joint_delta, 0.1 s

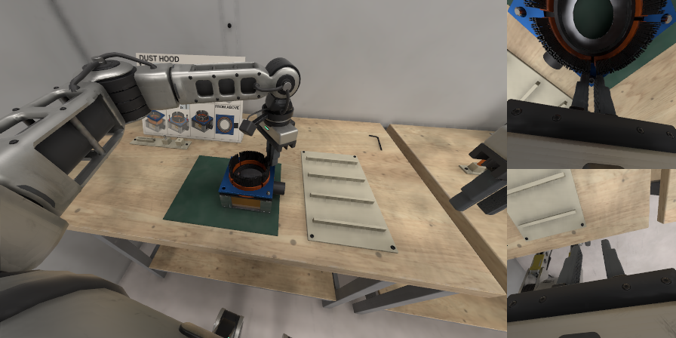R joints 100 65 -80 119 -77 105 48, 363 -262 179, 0 0 -100, 14 -99 0, 30. L joints 92 25 -91 89 -88 91 -163, 472 81 87, 0 0 -100, 73 68 0, 9. Torso joints 431. Base. Head 17 45. Camera 118 25 403, 67 21 -71, 30 -95 0

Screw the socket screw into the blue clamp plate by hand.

R500501500500500500500500 L501498500498501501625504 B500500500
